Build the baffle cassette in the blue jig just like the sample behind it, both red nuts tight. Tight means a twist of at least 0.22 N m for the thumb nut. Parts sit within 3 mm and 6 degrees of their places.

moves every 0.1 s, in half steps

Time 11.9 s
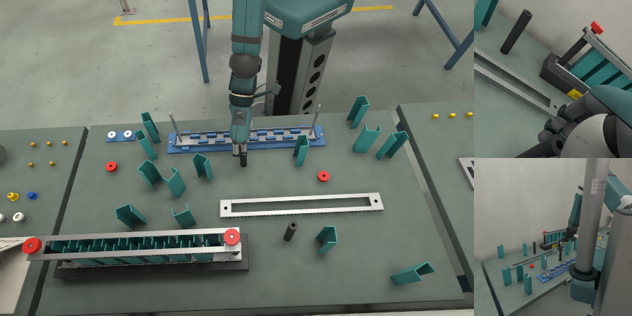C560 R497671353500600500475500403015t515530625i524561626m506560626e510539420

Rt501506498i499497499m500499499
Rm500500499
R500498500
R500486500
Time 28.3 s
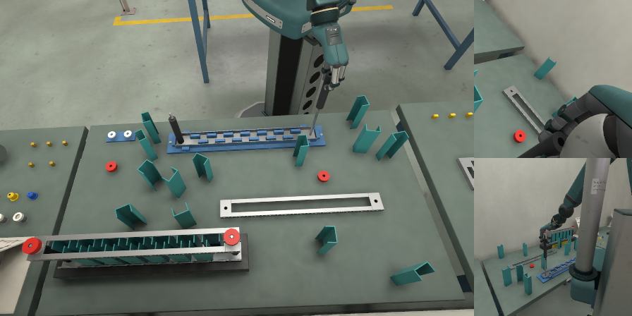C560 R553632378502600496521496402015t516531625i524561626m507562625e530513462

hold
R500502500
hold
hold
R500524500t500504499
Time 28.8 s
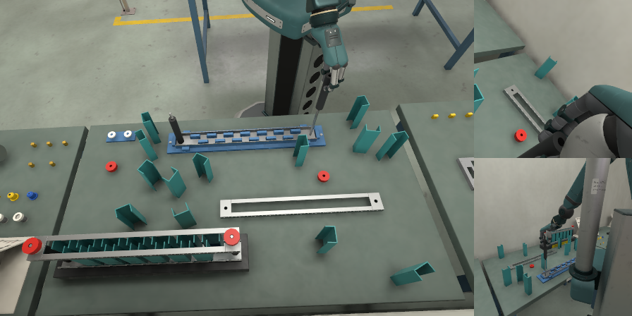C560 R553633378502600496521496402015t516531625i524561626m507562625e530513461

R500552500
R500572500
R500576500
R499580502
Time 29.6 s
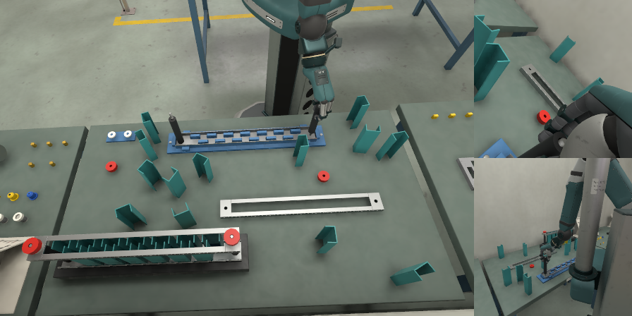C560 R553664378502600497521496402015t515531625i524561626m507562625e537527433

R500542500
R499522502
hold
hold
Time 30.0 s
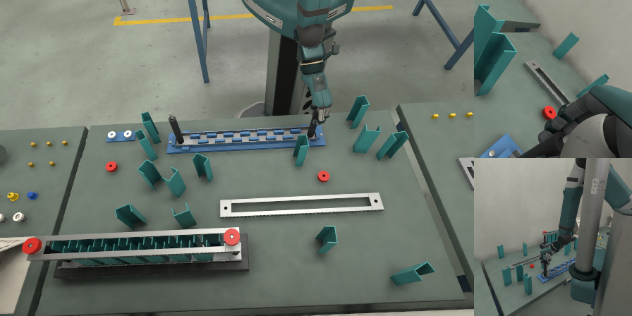C560 R553668378502600496521496402015t515531625i524560626m507562625e538531427

hold
Rt501503499i500498499
Rt500501500i500499500m500499500
R500500500t500499500i500501500m500501500
Rt500497500i500503500m500504500
Rt500495500i500506500m500506500
Rt500492500i500510500m500508500
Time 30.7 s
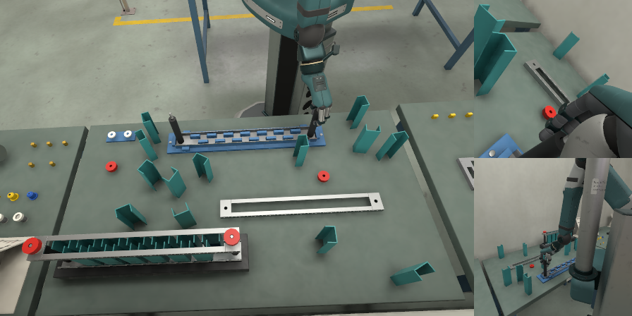C560 R553668378502600496521496402023t515527625i524565626m507566625e538531427

Rt500495500i500507500m500505500
hold
hold
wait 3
R500478500
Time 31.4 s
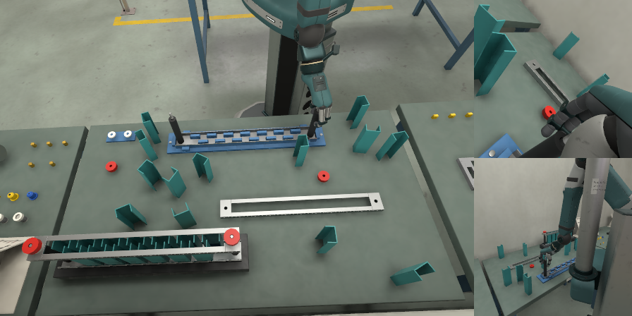C560 R553668378502600496521496402032t515523625i524570626m507570625e538531427

R500452500
R499426502
R499416502
R500426500
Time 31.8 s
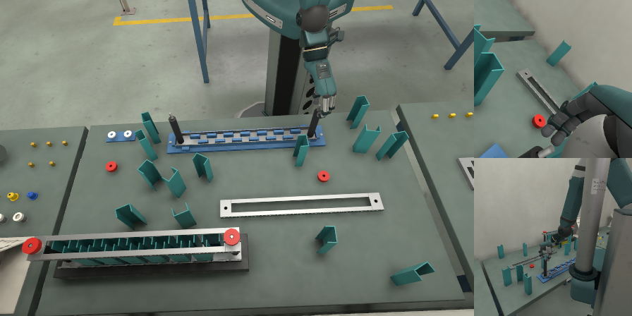C560 R553655378502600496521496402032t515523625i524570626m507570625e535522440

R500446500
R500470500
hold
hold
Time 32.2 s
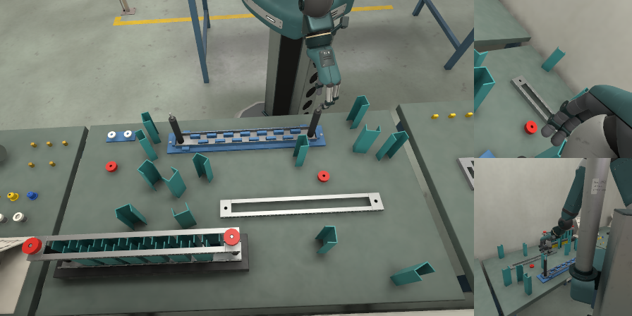C560 R553648378502600496521496402032t515523625i524570626m507570625e534518447

hold
Rt500499500i500501500m500499500
Rt500492502i499510502m499492496
Rt500479502i497521502m498476477
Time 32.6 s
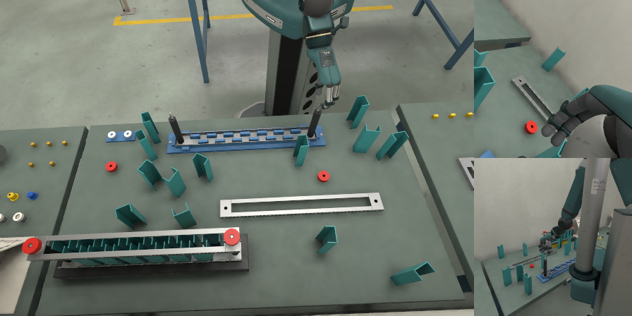C560 R553648378502600496521496402034t515521625i524573626m506568624e534518447

Rt500473500i495529499m499476462
Rt500473497i495525496m499485461
Rm500495475
Ri496506498m501500487
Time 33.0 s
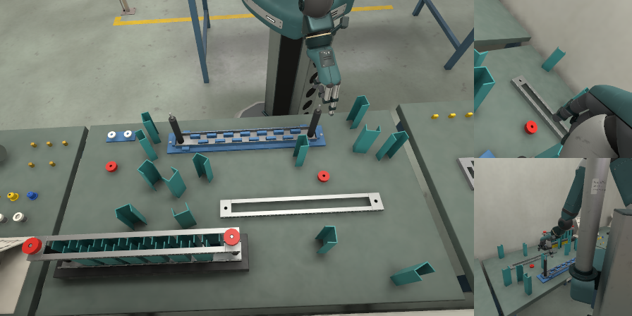C560 R553648378502600496521496402064t515494625i519602625m505544584e534518447

Ri497502499m501499493
hold
hold
R517504505498486506500t500516501i499484501
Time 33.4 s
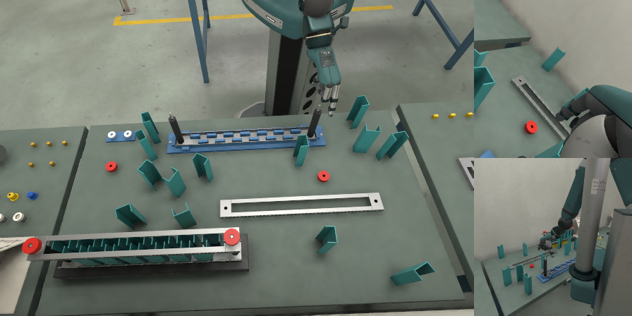C560 R553648378502600496521496402071t515488623i516605624m506543575e534518447

R535508508497474512500i499483501
R547512511496466516500t500514501i500485501
R549512512496466516500t500511500i500487500
R550512515496466516500t500513500i500487500
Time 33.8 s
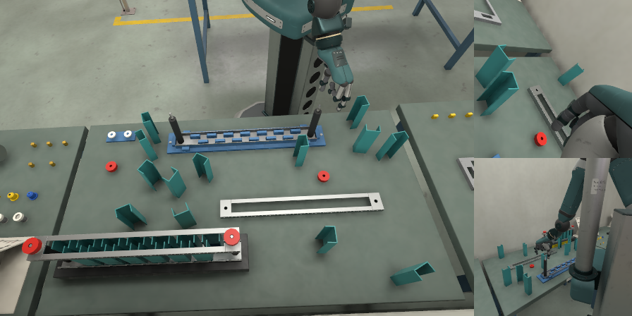C560 R561650380493600493541496409044t515505625i515586625m506543575e537519446

R550512515494464515500t500513500i500488500
R551512513492464514500t500511500i500488500
R550514515492464514500t500509500i500488500
R551514517490466513500t500509500i500488500
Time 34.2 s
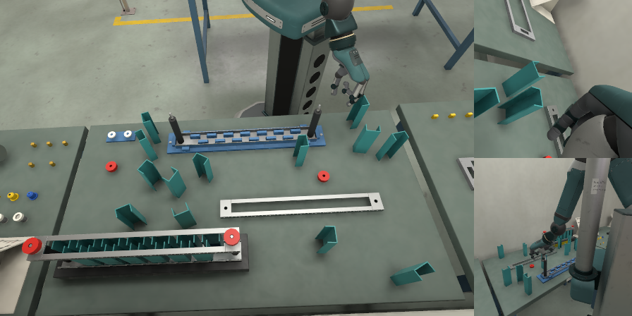C560 R570652382485598485563498422022t515520625i515570625m506543574e542521444

R551512517488466512500t500510500i500495500
R549514517488466512500t500501500
R548514516486466512500t500507498i501491498m500500499
R548514516486466512500t500504500i500498500m500501500
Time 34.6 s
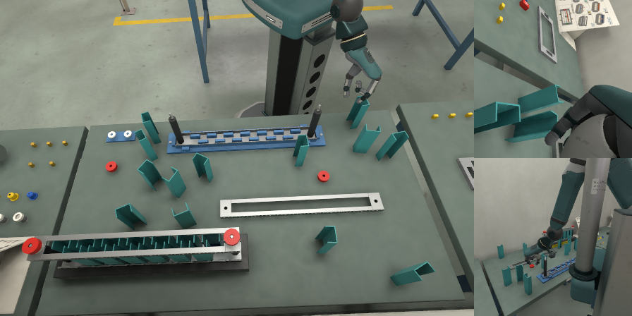C560 R579655384481595474578499438013t515526625i515565625m506543574e548523443

R547512518485466511500t501510498i501492498m500500499
R547512518483466510500t502518495i503485495m500500497
R545514517481468509500t500502500i500498500m499500500
R541512515481470509500t499495502i498508502m500500501
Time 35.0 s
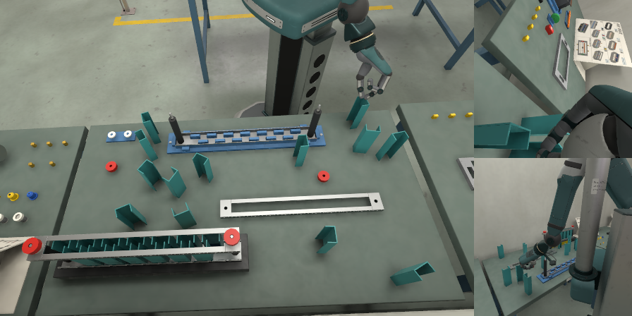C560 R589658387482588456592500461000t516539622i517552623m506543572e554526441

R536512513483474508500i498511503
R524506510490484504500
R511502505496494500500t500498500
hold
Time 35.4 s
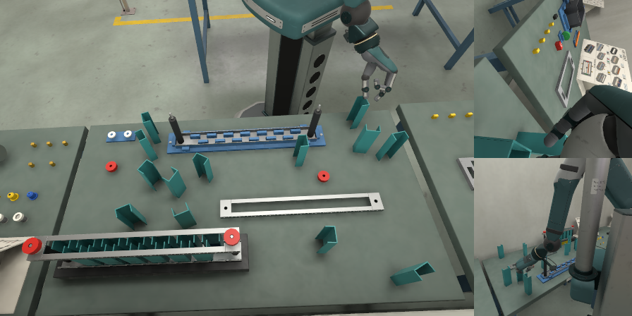C560 R594659388485584447596501473006t515532625i515562625m506544574e558528440

hold
R499518502
R499536502
R500544500
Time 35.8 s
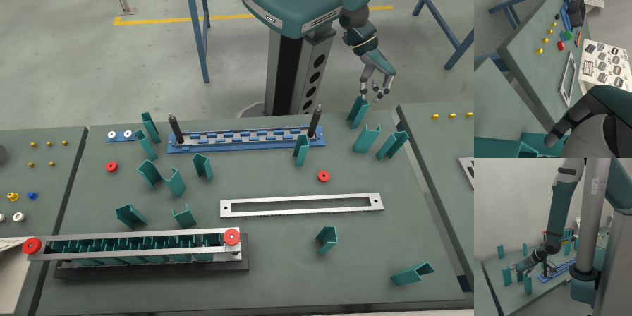C560 R594662388485584447596500473007t515531624i515562625m506544574e560531438

R500540500t500505500i500495500
R500524504
R499508508t500505500i501494500
R499500508t500504500i501494500
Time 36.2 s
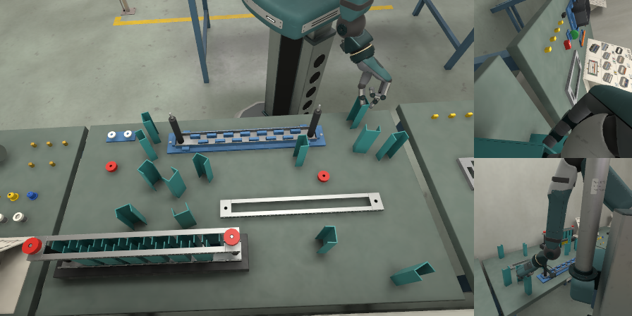C560 R594668389485584447596500473000t515535624i516558626m506544574e563535434

Rt500504500i501494500
Rt500504500i501494499
R500500500500500500500i500496499
Rt501503498i501495498m500500499
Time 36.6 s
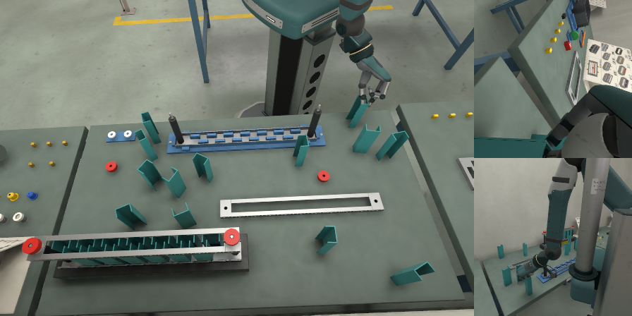C560 R594668389485584447596500473000t515538625i517553626m506544574e563535434

Rt500503499i500497499
Rt500501500i500499500
R500498500505504498500t500499500i500502500m500500501
R501498498513512495500t500496500i500504500m500500501
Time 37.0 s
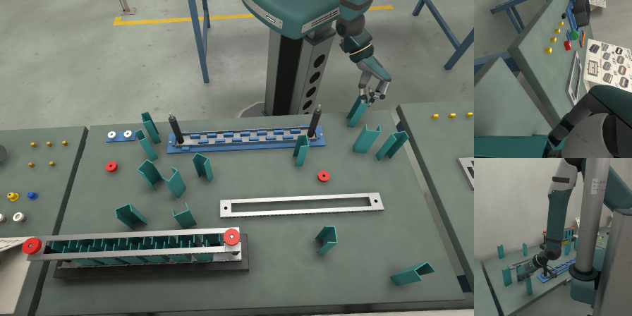C560 R594668389485584449596500472000t515538625i516553626m506544573e563535435

R499496497521520491500t500494500i500506500
R500496496525524491500i499507500
R500498496526526489500t500498500
R502498496523528488500
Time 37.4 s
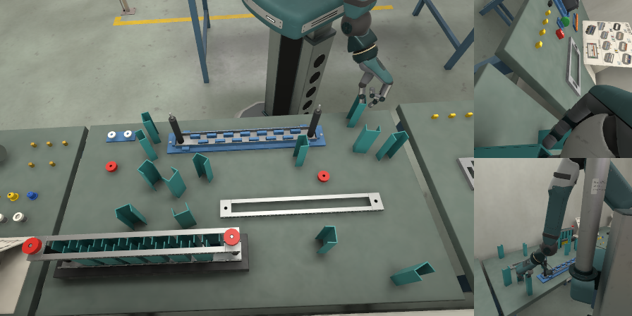C560 R594668389483592465590500457004t515532625i516560626m506544574e561533436

R499498497521528487500
R499498497521528487500
R499498497518528488500t500506500i500495500
R500498500512518492500
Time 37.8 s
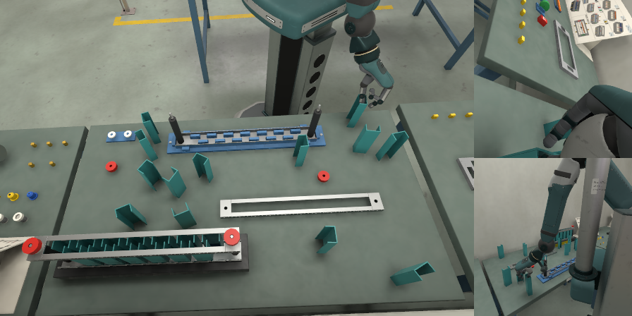C560 R594668389487598482579500439003t515533625i516560626m506544574e559532436

R501500503t500506500i500494500
R500500504t500505500i501494500
Rt500505500i501494500
Rt501503498i501496498
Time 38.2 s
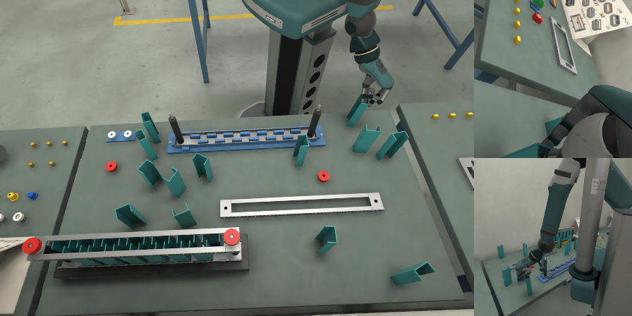C560 R594668390488598485578500437000t514539625i516555626m506544574e559532436

Rt501504498i500496498m500500497
Rt501507498i501494498
R500496500m500500497
R499476502t500506499m500500497
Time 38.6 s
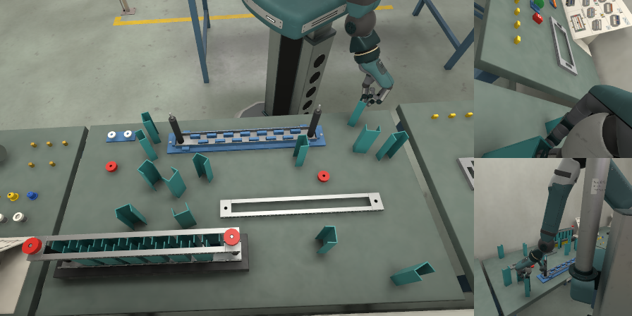C560 R594667390488598485578500437000t515540625i516554626m506544571e559532436

R499450502
R500420500
R499402502
R500394500
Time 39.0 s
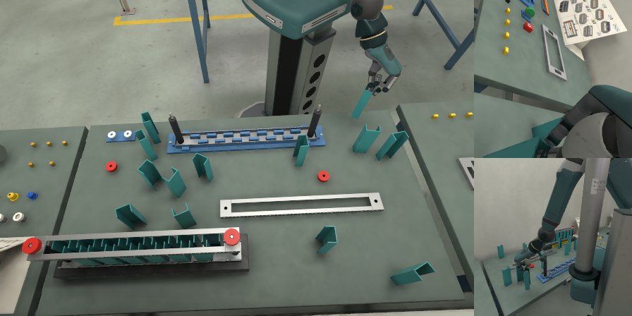C560 R594653390488598485578500437000t515540625i517554626m506544569e551523446

R500400500
R500418500
R500442500
R500468500
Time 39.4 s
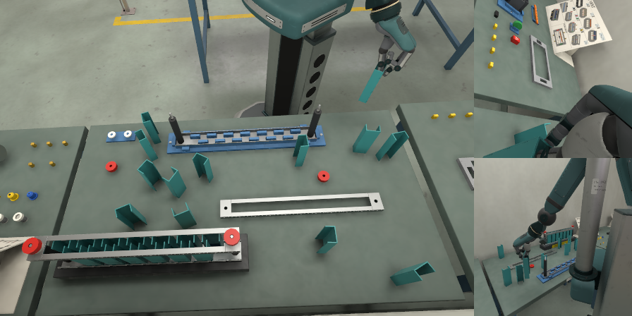C560 R594637390488598484578500437000t515540625i517554626m506544569e542516459

hold
hold
hold
R490482498500502500500t501508497i501492497m500500498
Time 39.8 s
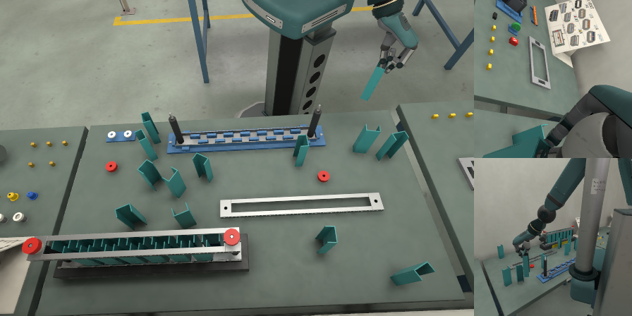C560 R594635390488598485578500437000t515540625i517554626m506544569e542515460

R476466494500504500500t501509497i501491497m500500497
R449458492500512500500m500500497
R426464486500518500500m500500497
R403472478500524500500m500501498
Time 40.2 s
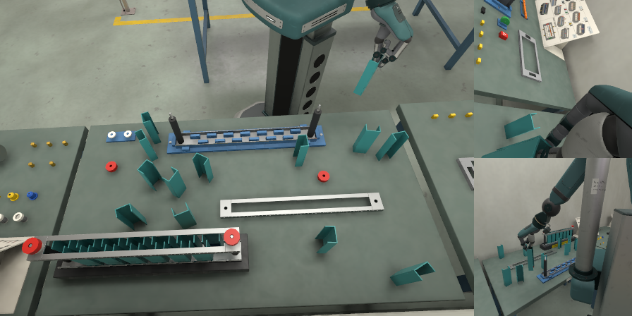C560 R585627389487598485573500431000t515541625i516553626m506544566e535513466

R388482477500528500500m500501498
R382488476500532500500
R378494475500532500500
R376498474501534503500
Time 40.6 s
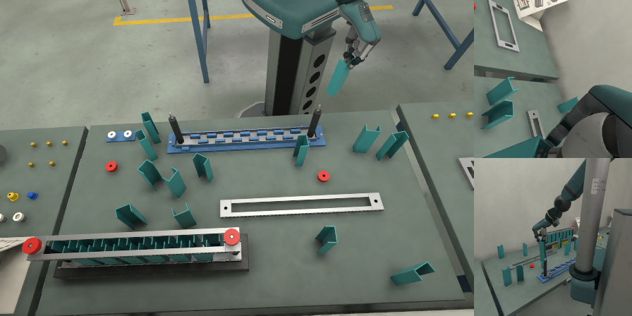C560 R566625385485598488559499419000t515541625i516553626m506545564e529512472

R375502473501534503500
R375502473499534502500
R374504475499534502500
R374508475499534502500
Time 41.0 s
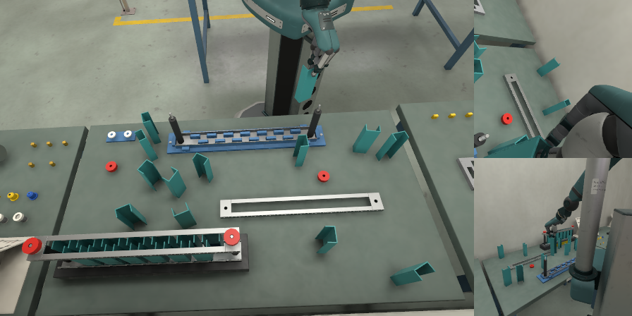C560 R540625379483598493536500407000t515541625i516553626m506545564e527512472

R374510475499534502500
R374514475499532502500
R375518478499530502500
R383524479499528502500
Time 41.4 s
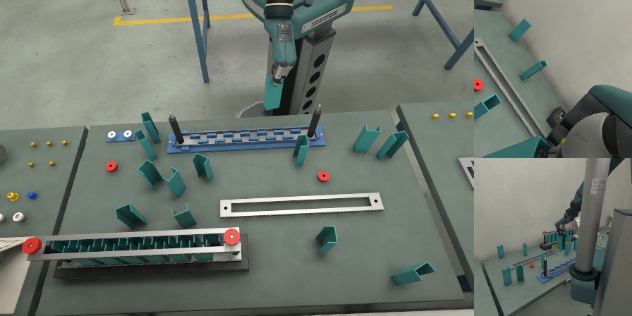C560 R516628374482598497514500401000t515541625i516553626m506545564e524512465

R391530480499526502500
R403540483499522502500
R415550486499518502500
R435558490499514502500
